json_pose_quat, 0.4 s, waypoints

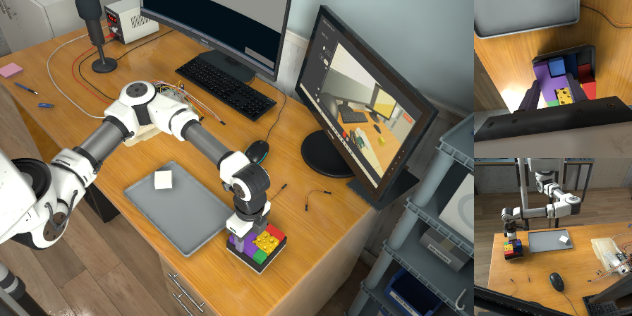R 595 -269 810, 0 0 -100, 100 4 0, 49. Base. Camera 183 -597 1661, 51 46 -73, 68 -73 2
{"arm": {"position": [0.595, -0.269, 0.810], "rotation": [0.001, 0.692, 0.722, -0.001], "gripper": 0.049}, "base": [0.000, 0.000, 0.000]}

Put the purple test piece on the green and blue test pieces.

{"arm": {"position": [0.595, -0.269, 0.806], "gripper": 0.037}}
